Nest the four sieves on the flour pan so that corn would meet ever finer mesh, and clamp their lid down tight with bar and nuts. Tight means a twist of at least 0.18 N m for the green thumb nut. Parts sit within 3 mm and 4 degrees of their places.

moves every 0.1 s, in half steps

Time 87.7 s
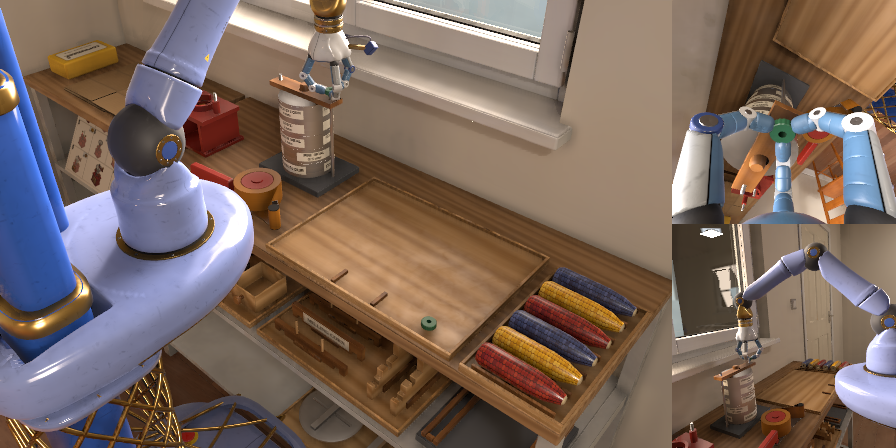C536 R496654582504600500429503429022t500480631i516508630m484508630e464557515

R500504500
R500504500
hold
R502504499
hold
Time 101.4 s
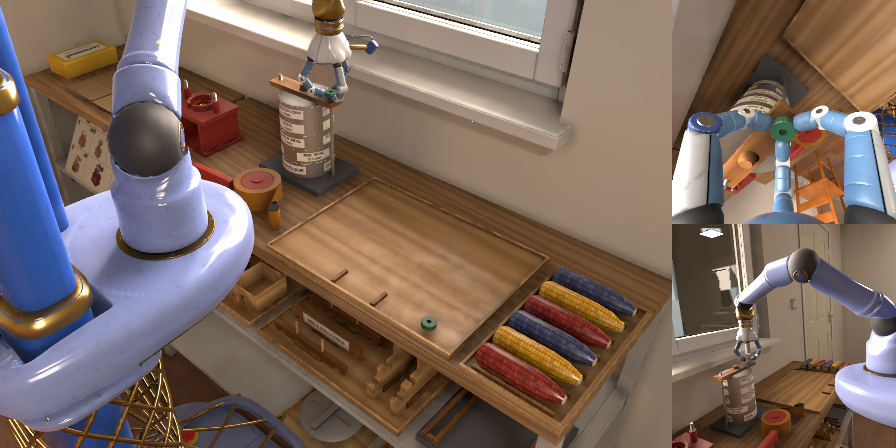C536 R496655582502600503447503415026t500478632i519510632m482509631e430571538

R500500500500436500500t500495500i504503500m495504500
R500500500502414499500t500493501i506504501m494504501
R500500500502396499500t500496501e514482485
R502498499502386499500m497502501e517484486
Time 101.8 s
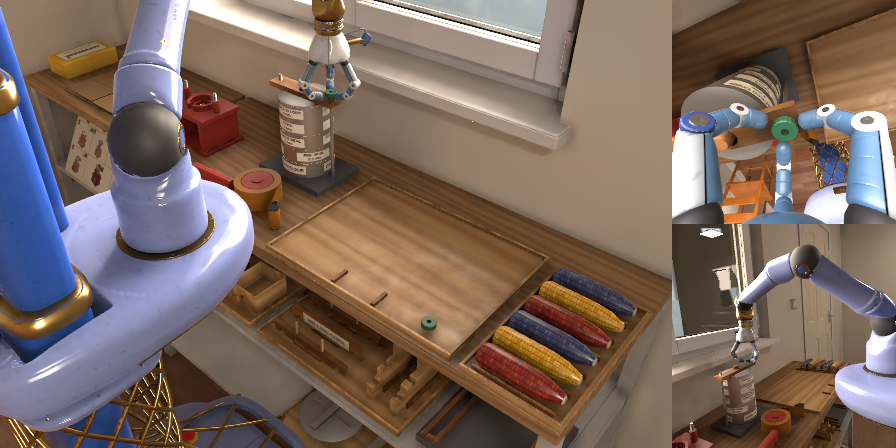C536 R495655582500600504509504400039t500471632i524513632m477513632e433568536

R500498500502384499500
R502500499502386499500
R500498500502386499500
R500498500502386499500t500500501
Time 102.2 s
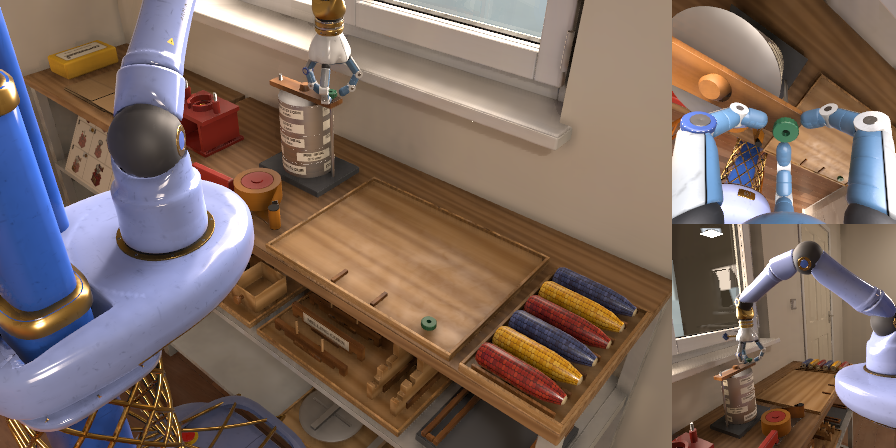C536 R495655582498600504583504444041t500472632i525514632m476514632e438564532

R500500500502384499500
R500500500502386499500e520488486
R500500500502386499500e518488488
R500500500502386499500e521488485
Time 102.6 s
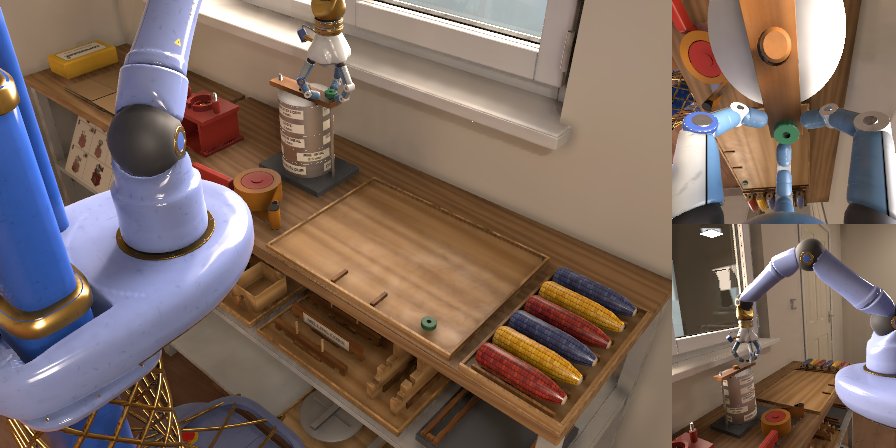C536 R495655583496600502595503530041t500472633i525514632m476514632e443561528

R502498499502386499500e523490484
R502498499502386499500
R500498500501384497500
R500500500501384497500
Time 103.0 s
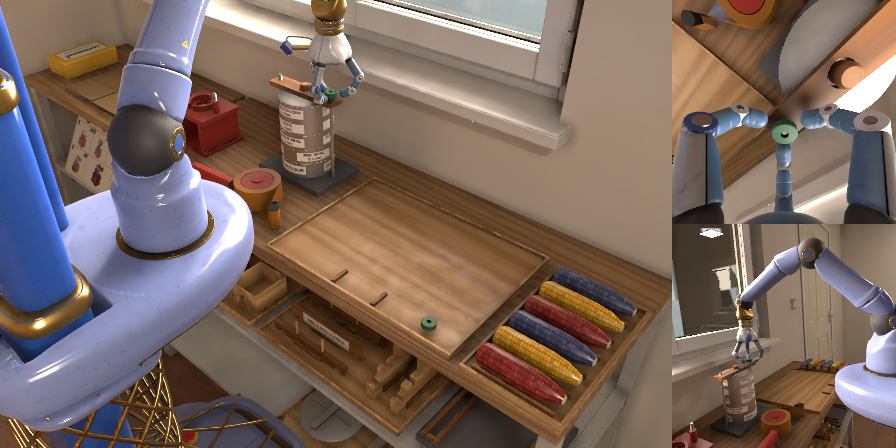C536 R495655582496600500548502588041t500472633i525514632m476514632e448558525

R500500500502386499500
R500500500502386499500
R500500500502386499500
R500500500500384500500
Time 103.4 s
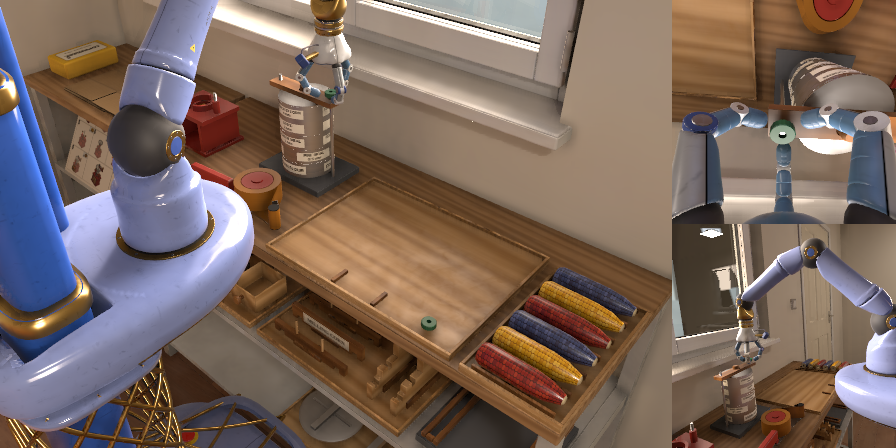C536 R495655582499600499462501592041t500472633i525514632m476514632e454557521

R499498498501384497500e518500488
R499500498501386497500e516498489
R500500500502386499500e521500488
R503500501502386499500
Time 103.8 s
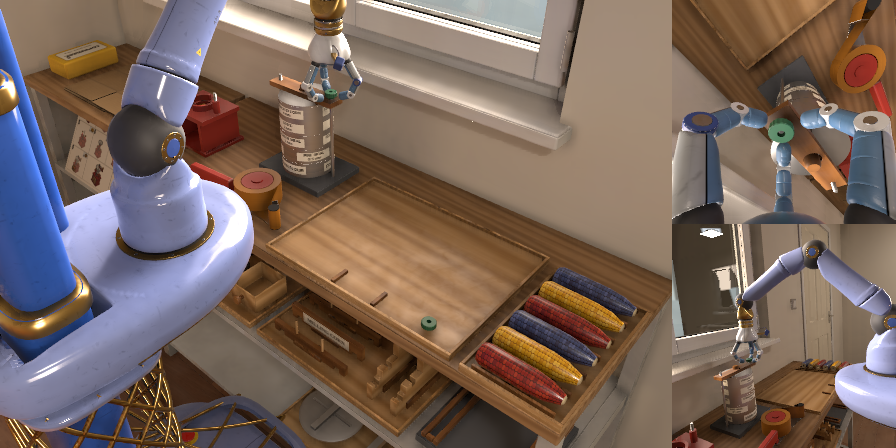C536 R495655582501600499404501528041t500472633i525514632m476514632e459557518

R500498500502386499500
R497498499502386499500
R500500500502394499500
R500500500502434499500
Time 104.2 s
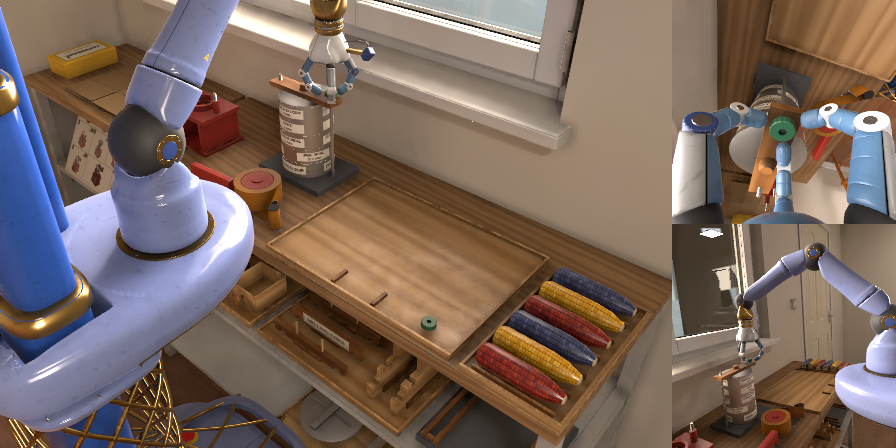C536 R495655582502600502423502437041t500472633i525514632m476514632e464558515

hold
R500498500500498500500
hold
R500500500
